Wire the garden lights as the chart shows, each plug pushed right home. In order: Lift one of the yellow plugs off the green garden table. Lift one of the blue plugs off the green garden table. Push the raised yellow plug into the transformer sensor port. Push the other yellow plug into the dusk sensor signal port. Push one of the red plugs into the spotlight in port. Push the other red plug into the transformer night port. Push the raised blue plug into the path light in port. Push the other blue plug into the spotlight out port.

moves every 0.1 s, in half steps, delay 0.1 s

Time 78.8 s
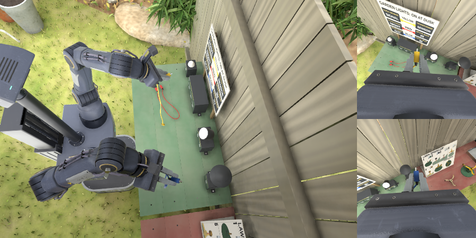C567 R509675274572566482475501403014e407684272 L500684378562571533546500411014e408682398

hold
hold
hold
hold
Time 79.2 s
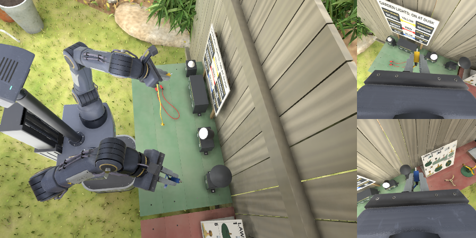C567 R509675274572566482475501403014e407684272 L500684378562571533546500411014e408682398

hold
hold
hold
hold
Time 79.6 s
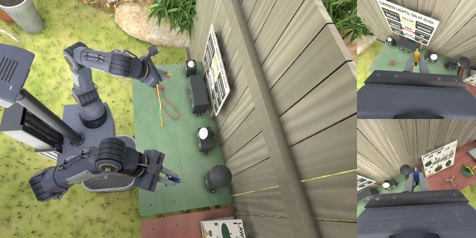C567 R509675274572566482475501403014e407684272 L500684378562571533546500411014e408682398

hold
R498498503 L497496505
L497496508501502498500
R500500507 L498494513
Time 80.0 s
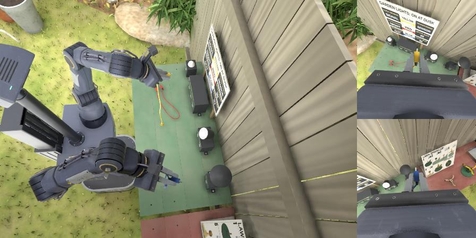C567 R509675274572566482475501403014e407684272 L500684378562571533546500411014e408682398

R500502510500498500500 L499494519
R502502511 L501494526
R504500512500496500500 L502496531500502497500
R504500515500496500500 L503494537500504497500
